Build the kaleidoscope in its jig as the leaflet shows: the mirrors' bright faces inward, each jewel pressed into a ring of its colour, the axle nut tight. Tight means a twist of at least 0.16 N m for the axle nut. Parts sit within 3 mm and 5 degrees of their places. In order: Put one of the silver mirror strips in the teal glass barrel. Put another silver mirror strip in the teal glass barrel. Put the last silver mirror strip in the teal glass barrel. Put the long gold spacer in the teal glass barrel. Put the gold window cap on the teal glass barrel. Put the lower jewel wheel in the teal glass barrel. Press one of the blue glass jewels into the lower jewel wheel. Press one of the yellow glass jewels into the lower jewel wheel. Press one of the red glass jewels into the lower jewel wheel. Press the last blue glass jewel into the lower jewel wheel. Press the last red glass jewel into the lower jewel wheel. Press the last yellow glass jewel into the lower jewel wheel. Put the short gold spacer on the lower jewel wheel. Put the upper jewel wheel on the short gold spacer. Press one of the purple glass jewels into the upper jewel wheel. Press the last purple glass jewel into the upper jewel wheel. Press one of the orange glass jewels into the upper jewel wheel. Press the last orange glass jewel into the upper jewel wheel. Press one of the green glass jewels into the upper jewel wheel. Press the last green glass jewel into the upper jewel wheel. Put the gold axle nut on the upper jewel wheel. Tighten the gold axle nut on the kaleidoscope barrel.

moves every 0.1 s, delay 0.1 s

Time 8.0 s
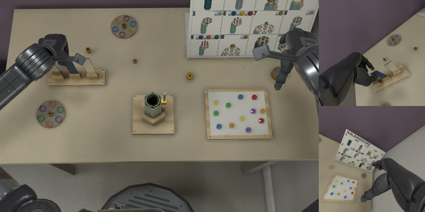C573 R573675331501600500524500597096t515488623i521606624m504606625r487607622l472604602e610673258 L429734359500600500501500400008t515469625i516437626m506456574r490460566l479461560e372707285

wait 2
L500498499
Lt500495500i500504500
L499498499t500493500i500506500
L498498499499501500500i501506500
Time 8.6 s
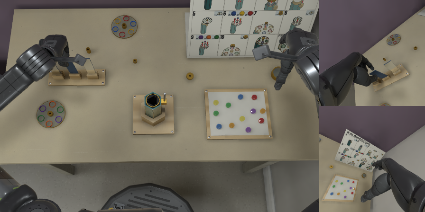C573 R573675331501600500524500597096t515488623i521606624m504606625r487607622l472604602e610673258 L429734359500600500501500400007t515469625i516438626m506456574r490460566l479461560e372707285

Lt500494500i501507500
L500499499500500500500t500495500i501506500
Lt499495499i500506499
Lt500494498i501507498m500500499
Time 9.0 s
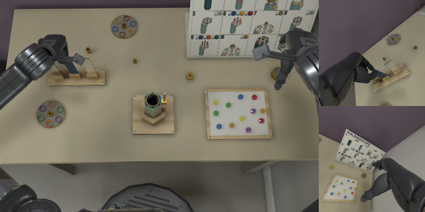C573 R573675331501600500524500597096t515488623i521606624m504606625r487607622l472604602e610673258 L429734359500600499501499400000t515461625i516445626m506456574r490460566l479461560e372706285

Lt501489496i502511496m500500497r500500497l500500498
Lt502484494i503516494l501500497
Lm500500497r500500497
Lm500500497r500500497l501499497
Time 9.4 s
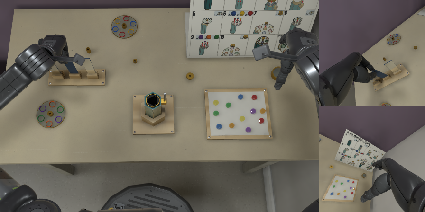C573 R573675331501600500524500597096t515488623i521606624m504606625r487607622l472604602e610673258 L429734359500600499501499400000t515459624i517447626m506456572r490460564l479461558e372707285

Lm500500497r500500497
Lm500500497r500500497l500500498
Lm500500497r500500497l500500498
hold
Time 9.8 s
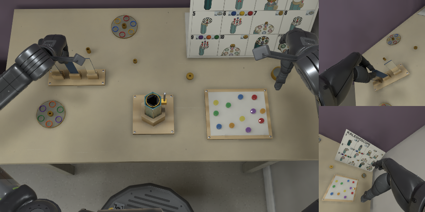C573 R573675331501600500524500597096t515488623i521606624m504606625r487607622l472604602e610673258 L429734359500600499501499400000t516459624i518448626m506456568r490460561l479460555e372707285

L500498499m500500497r500499497l500499498
L500494498
L500490498m500500497l500499498
L501486498
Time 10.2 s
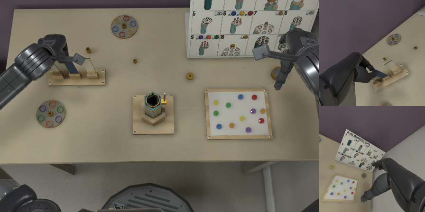C573 R573675331501600500524500597096t515488623i521606624m504606625r487607622l472604602e610673258 L429733359500600499501499400000t516459624i518447626m506456565r490459557l479459553e372706285

L501483499m500499498r499499499
L500478499
L500476499
L501477498r500498499l500499499
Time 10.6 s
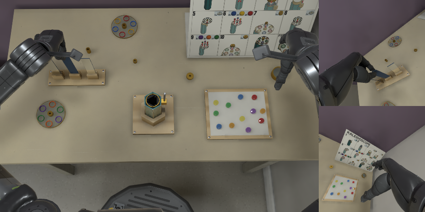C573 R573675331501600500524500597096t515488623i521606624m504606625r487607622l472604602e610673258 L429725359500600499501499400000t515459624i518448626m506455563r490458557l478459551e373705287

L502479495
L505476491500501500500
L510472488500503500500
L517471485500505500500t503485495
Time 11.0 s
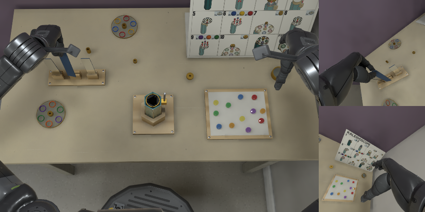C573 R573675331501600500524500597096t515488623i521606624m504606625r487607622l472604602e610673258 L430717357501600499500499400000t515459624i518448626m506455563r490457556l478458551e374703289

L523474483500507500500
L526477482500507501500
L526477482500507500500e513491515
L526477482500507500500
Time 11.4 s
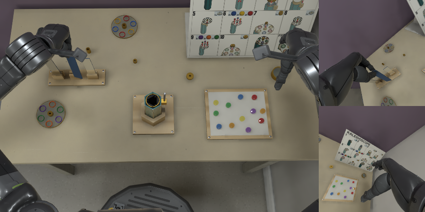C573 R573675331501600500524500597096t515488623i521606624m504606625r487607622l472604602e610673258 L439707351500600499491499400000t515459624i518447626m506455563r490457556l478458551e379701294

L525477482500507500500e513487513
L526478483500508500500e512481511
L527479483499507500500e510477509
L528483483499507500500t504486494e512480509
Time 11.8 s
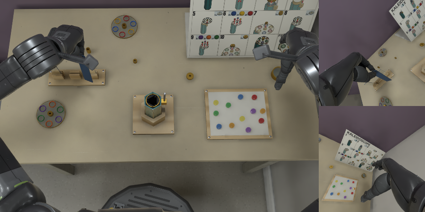C573 R573675331501600500524500597096t515488623i521606624m504606625r487607622l472604602e610673258 L450698344500600500480500402000t515458624i518447626m506455563r490457556l478458551e384695299

L530486483500507500500e513480509
L531491483500507500500
L531493484500507499500e516487511
Re500499499 L533494484500507499500e516484509
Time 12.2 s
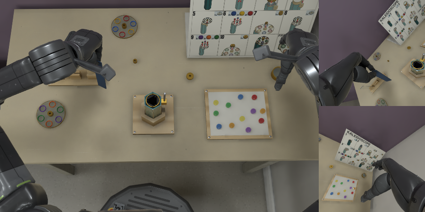C573 R573675331501600500524500597096t515488623i521606624m504606625r487607622l472604602e610673258 L464693337500600499469499405000t516459624i518447626m506455563r490457556l478458551e391686305

L534497483500506500500
L535497483500506500500
L535501483500507500500
L535499484500507499500e524491510
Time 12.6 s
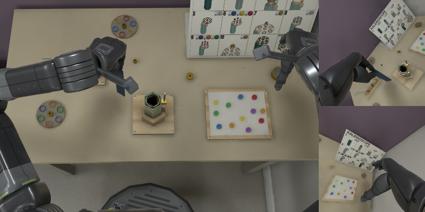C573 R573675331501600500524500597096t515488623i521606624m504606625r487607622l472604602e610672258 L477692332499600499462499408000t516459624i518447626m506455563r490457556l478458551e398682309

L533498484500506499500e521484506
L529497486500506499500
L525498487500505500500
L519500491500504500500
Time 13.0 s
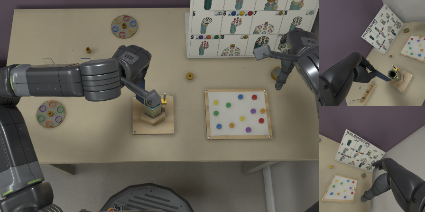C573 R574675331501600500524500597096t515488623i521606624m504606625r487607622l472604602e610672257 L491692326500600499453499412000t516459624i518447626m506455563r490457556l478458551e408677312

L513499494
L507499496500501499500e505496501
hold
hold
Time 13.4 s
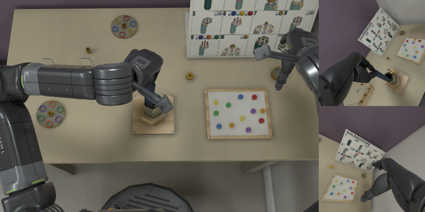C573 R574676331500600500524500597096t515488623i521606624m504606625r487607622l472604602e610672257 L496692324500600499451499413000t516459624i518447626m506455563r490457556l478458551e413676314

hold
Lt505486495
hold
L498500500
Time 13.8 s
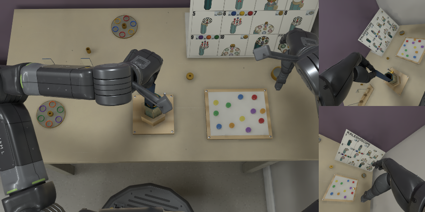C573 R573675331501600500524500597096t515488623i521606624m504606625r487607622l472604602e610673258 L496692324500600499451499413000t516459624i518447626m506455563r490457556l478458551e413675314

hold
hold
hold
L499500498501499500500
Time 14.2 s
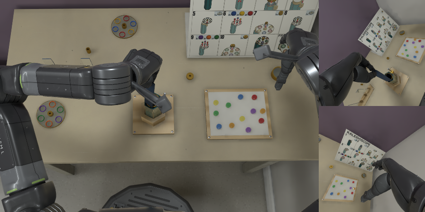C573 R574675331501600500524500597096t515488623i521606624m504606625r487607622l472604602e610673258 L495692324500600499451499413000t516459624i518448626m506455563r490457556l478458551e412676314

L499500498502497499500
L498500498503495498500
L498500498504493498500
L498501497505492497500
